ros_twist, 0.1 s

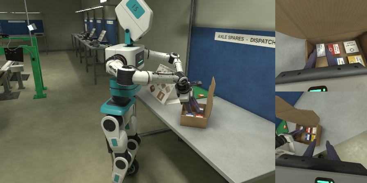R 524 -193 185, 23 49 -84, 3 -87 -50, 44. L 578 112 51, 54 6 -84, 3 -100 -5, 35. Base. Camera 558 -1372 700, -28 90 -34, 95 30 0

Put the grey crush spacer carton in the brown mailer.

right_twist: {linear: {x: 0.000, y: 0.000, z: 0.000}, angular: {x: 0.00, y: 0.00, z: 0.00}}
right_gripper: {position: 0.044}
left_twist: {linear: {x: -0.002, y: 0.009, z: -0.064}, angular: {x: 0.00, y: 0.00, z: 0.00}}
left_gripper: {position: 0.030}
cmd_vel: {linear: {x: 0.000, y: 0.000}, angular: {z: 0.00}}
